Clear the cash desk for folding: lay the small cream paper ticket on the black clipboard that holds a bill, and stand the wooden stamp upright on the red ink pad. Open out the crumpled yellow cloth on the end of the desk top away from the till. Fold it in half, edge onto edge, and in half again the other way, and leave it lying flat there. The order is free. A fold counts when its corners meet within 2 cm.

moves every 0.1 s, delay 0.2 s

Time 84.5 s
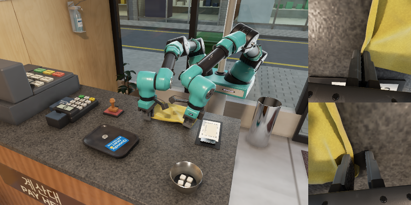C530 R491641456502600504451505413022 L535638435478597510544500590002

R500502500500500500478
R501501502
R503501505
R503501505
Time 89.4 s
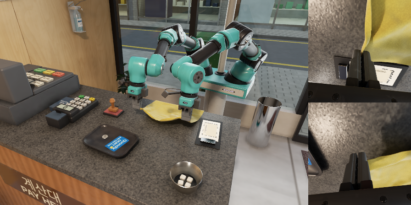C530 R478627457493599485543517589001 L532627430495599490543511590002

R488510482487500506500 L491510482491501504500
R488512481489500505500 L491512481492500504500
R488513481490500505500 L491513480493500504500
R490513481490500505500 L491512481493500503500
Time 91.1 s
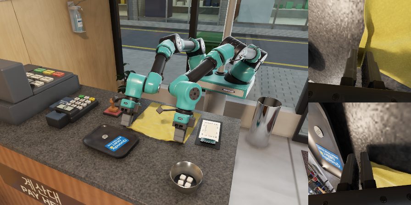C530 R465638437475582449536557574012 L523638410482591464540541582017

R498491494 L497492492
R500484499 L499485497
R503477506 L502478504
R509478516503501498500 L507477515502501499500
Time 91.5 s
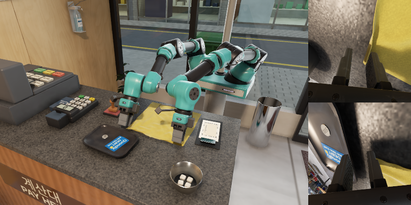C530 R464636434475582449536557574026 L521636407482591464540541582026

R516482527506502496500 L513481526504502497500
R523487537509503495500 L518486535506503496500
R528491545512503494500 L522490541508503496500
R530494548513504493500 L524493544509503495500
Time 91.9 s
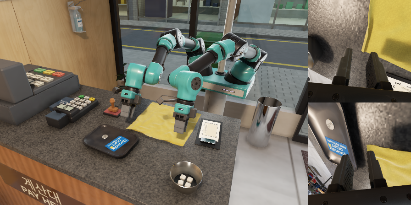C530 R468627441477585453538553576026 L524627413483593466542538583026

R530496548513504492510 L524495544509504495510
R528502547512503492500 L523501541508504495500
R526508544511503493500 L523507537507503496500
R524513542511503494500 L522513536507503496500
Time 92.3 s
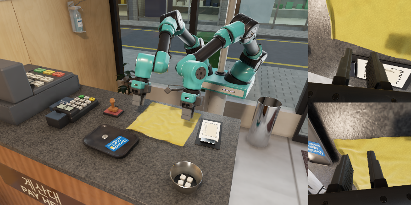C530 R481624461483594469547535581031 L534624431488597478548525584029

R524516541510503495500 L522515534507502496500
R522517540509503495500 L520516532507502497500
R521515538509502495500 L520515531506503497500
R517513531508502495500 L516512525505502497500
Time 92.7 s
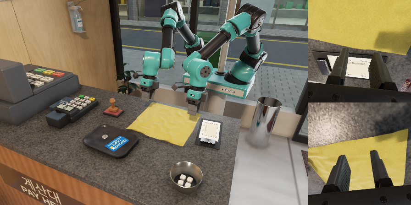C530 R492629479491598484553518583036 L544628447493599488553514584036

R511509521505502497500 L510508517503501498500
R506505510 L505504508502501499500
R502501503501500499500 L502501503
R500500500
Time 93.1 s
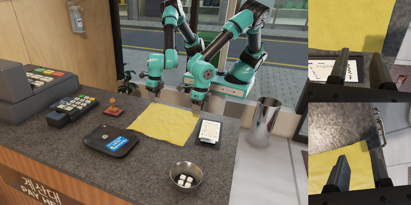C530 R499634492496600494556507583036 L551633457497600495555506583036

L500500500
hold
hold
R500502500500498500495 L500502503500498500495
R500505500500496500500 L500505508500497500500
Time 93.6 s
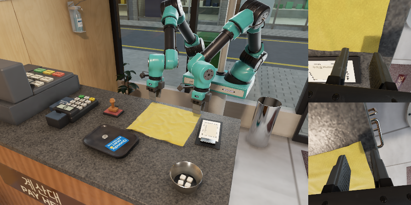C530 R500634493497600495556505582036 L552634458497600496556505583036

R501509501500494500500 L499508514500495500500
R501511501500493500500 L499510518500493500500
R501511501501494500500 L500511516500494500500
R501510501501496500500 L500511511500496500500
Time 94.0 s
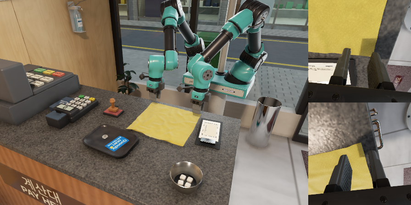C530 R500636493497600495552506585031 L552636462497600496552505585031

R500507500500498500500 L500508506500498500500
R500504500 L500505502
L500503500
hold
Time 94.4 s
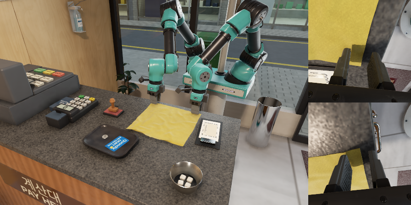C530 R500640494498600496546505589031 L552640467498600495546505588031

R500500500
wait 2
R500501500 L500501500
R500502500 L500502500
R500503500 L500503500
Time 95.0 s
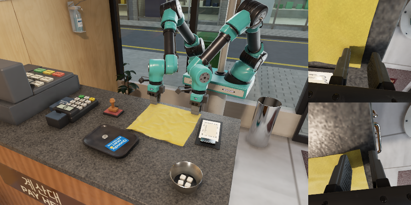C530 R500641494498600496546505589031 L552641467498600495546505588031

R500503500 L500502500
R500503500 L500502500
R500502499500500500469 L500502499500500500469
R498502496 L499502496
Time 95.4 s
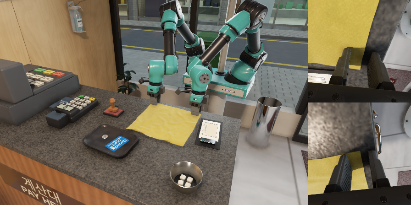C530 R500642494498600496546505589031 L552642467498600495546505588031

R497502493 L497501493
R496502492 L496500493
R495502491 L496501493
hold
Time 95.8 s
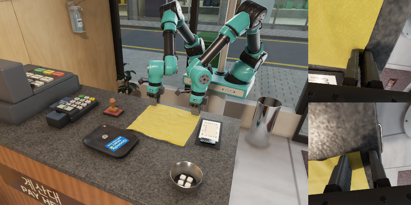C530 R499642492498600496546504589031 L551643465498600495546505588005

L499504498
L500503499
hold
hold
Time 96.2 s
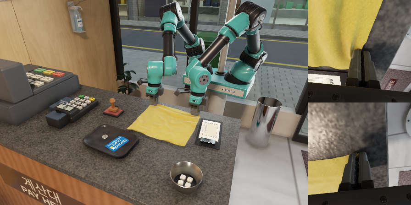C530 R498642490498600496546505589003 L550642463497600495546505588002

R498493496498500501500 L498494496499500500500
R496483492496500502500 L496485492497500501500
R493473486494500503500 L493475486495500502500
R491467482493500504500 L491467482494500503500
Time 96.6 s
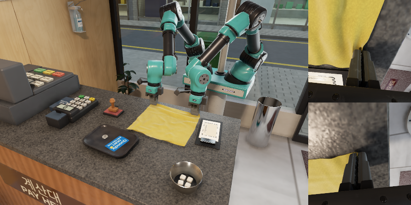C530 R498640489497600494546507588002 L549640462497600494546506588002

R489467478492500504500 L489466478493500503500
R487468474491500504500 L487468474493500504500
R485473470491500505500 L484473470493500504500
R484477467491500505500 L483478467493500503500
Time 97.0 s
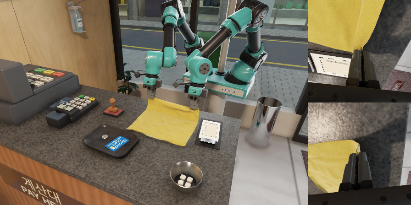C530 R494628482492598484545518587002 L546628455493599486546515587002

R481484463490500505500 L481485464492500503500
R480491461490500505500 L480490461492500504500
R480500461490501505500 L480499460492500505500
R481507462489501506500 L481507461492500505500
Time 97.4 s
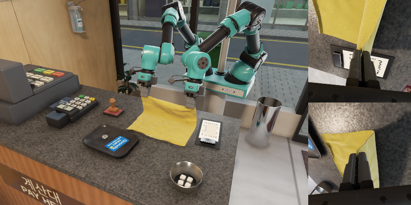C530 R486617466484594470543534583002 L537618439488596475545528585002

R482515464490500506500 L482515464492500504500
R483522467491500505500 L483521467492500504500
R484528471491500504500 L485528470493500503500
R487531475492500504500 L486531474494500503500
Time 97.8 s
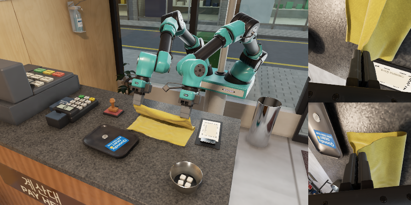C530 R479620452478588458541547578002 L530620425482593466543538582002

R489533479 L488533479496500502500
R491532483498500501500 L492532483
R494525490 L495524490499500501500
R498514496 L498514495
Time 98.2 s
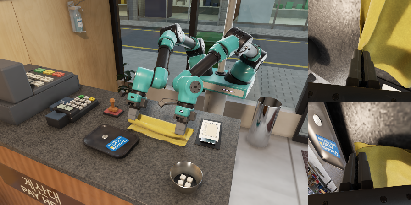C530 R472634439473582450539557573002 L523635412479589459542546578002

R500505499
L500502500
hold
hold
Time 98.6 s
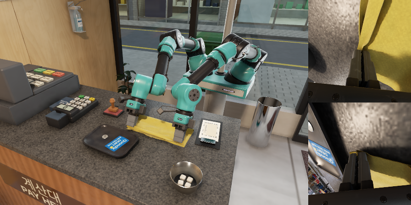C530 R471640438473582450539557573002 L522640410478588458541547578002

R500500499499500501500 L501500500
R500499497498500501500 L502499500
R501499495498500501500 L503498500
R501499494498500501524 L503498499500500500524
R500497493498500501500 L501497497
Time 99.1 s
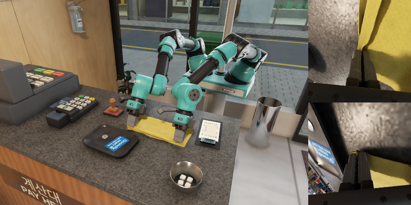C530 R471640437472581449538558572002 L523640411478588459541547578002

R498496493498500501500 L499497496
R498496493 L497497494
R497496493 L497496492
R497493493 L497493493
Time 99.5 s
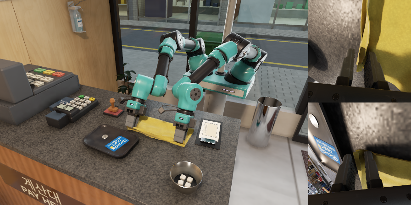C530 R471638434471579446537561570023 L523639410478588459541547578024

R497488495 L497489494
R500482500500499500500 L500481499
R502478506501497501513 L506476505500499500540
R504481509503492503500 L519475508502497499540
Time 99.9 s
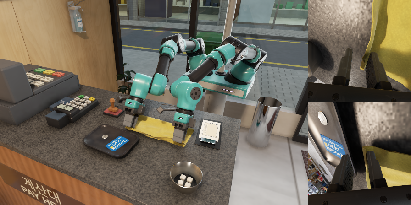C530 R470635432471579446537561570026 L522636407478588459541547578026

R504491510505486504500 L530481509505495499540
R504498511507481506500 L539483510507493499540
R503501512509478507500 L544484510508492498540
R503502511509477507500 L546485510508491498539
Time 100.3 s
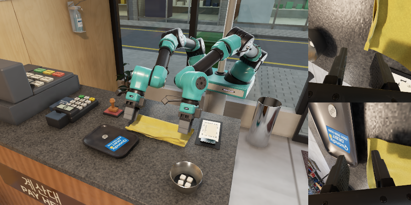C530 R471628435475580446526559576039 L529626409481590461538544581046

R503502511509477507500 L546485510508491498500
R504502512509477508500 L546484510508491498500
R504503512509477508500 L546485510509491498500
R503503512509477507500 L546485510509491498500
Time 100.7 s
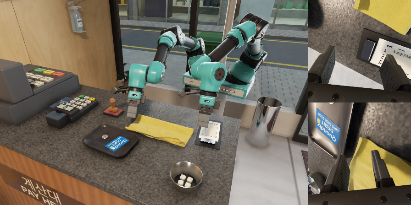C530 R473629440484585450492549587039 L549619414487594469528534590082

R503503512509477507500 L546485510508492498500
R503502512509476508500 L546485510508492499500
R504502512509477508500 L545484510508491499500
R503502512509477507500 L546484510509491498500
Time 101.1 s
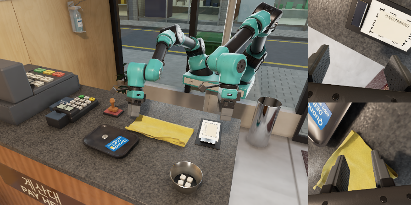C530 R474630444489589456461537584039 L566613417493597478518523596094

R503502513509477507500 L546484510509491498500
R502503512508477507500 L545485510508492498500
R503502511508478507500 L542485509507492498500
R502502509507483506500 L533489508506493498500
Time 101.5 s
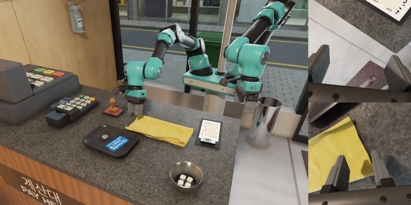C530 R476631450493593465430521569039 L586607422497599489506511599094

R501501506505489504500 L523493505505496499500
R500501504502494502500 L512496503503498499500
hold
L500500500500500500500
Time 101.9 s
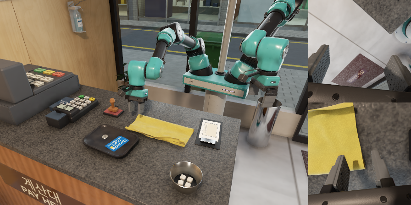C530 R476632454493596474411506546039 L603601425500600499495501600094

hold
L498501499500499500462
L488504500499496502500
L474509501497492504500
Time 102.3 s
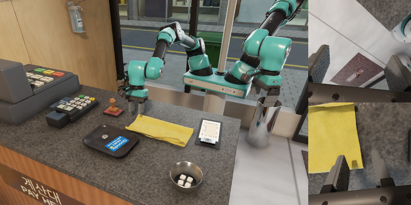C530 R477632455493596474410505544039 L604600426500600500494500600094

L460514501496486505500
L450518501495482507500
L445519501495481508500
L444520501494481509500
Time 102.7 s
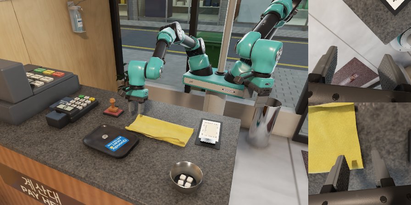C530 R477632455493596474410505544039 L594604426495600496481503598066

L444520501494481509500
L446518500494482508500
L445519500494481508500
L445519501494481509500
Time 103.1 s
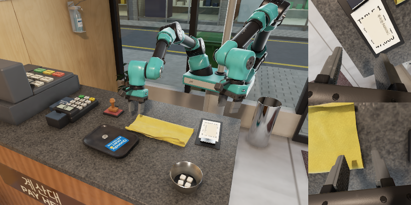C530 R477632455493596474410505544039 L570613426486598485453507588056

L444519501494481509500
L446519500494481509500
L451521497495482508500
L458522495495484507500
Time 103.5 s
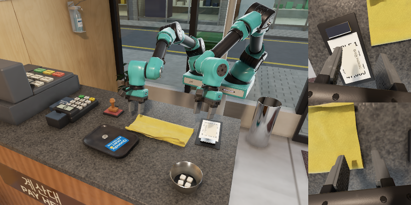C530 R477632455493596474410505544039 L546621427481594472430506571056

L467525490495486507500
L476525487496488506500
L483522484497491504500
L487515483498494502500
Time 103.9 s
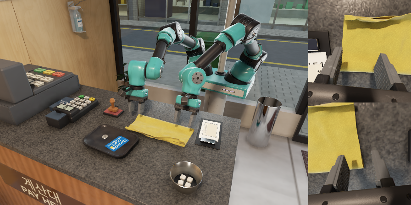C530 R477632455493596474410505544039 L529629426479590462415503553056

L490510481
L491505482499499501500
L492502483
L493501484
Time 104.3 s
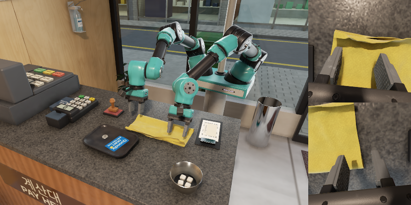C530 R477632455493596474410505544039 L521638418480588457409500542056

L494502485
L494502487
L495502491
L497501494
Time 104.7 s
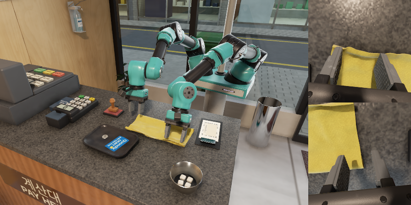C530 R477632455493596474410505544039 L518639411479588456409500542056

hold
L500498499
L501489501
L501481504
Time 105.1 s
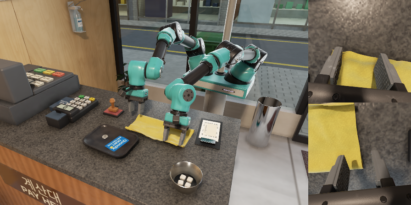C530 R477632455493596474410505544039 L517639408479587456409500542056

L504476511
L508476516
L509480517
L507488515
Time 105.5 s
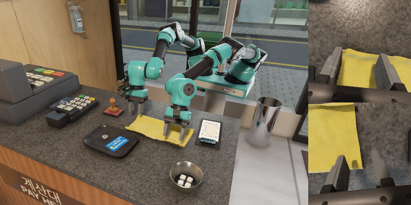C530 R477632455493596474410505544039 L517634409479587456409500542056

L504493509
L501497503
hold
hold
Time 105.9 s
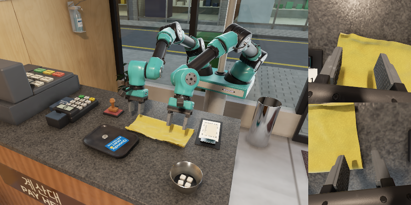C530 R477632455493596474410505544039 L521626416479587456409500542056

R500501499 L506495501
R500502498 L514490503
R499503496501501500500 L524482505
R499504495 L531478506500501500538
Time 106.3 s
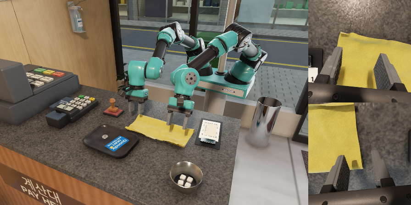C530 R477632455493596474410505544039 L521626417480587456409500542056

R499505493500501500500 L537476506501503499500
R498505493500502500500 L540479507502506497500
R498506492 L546482506504513494500
R498506491500502500500 L550487505506520491500
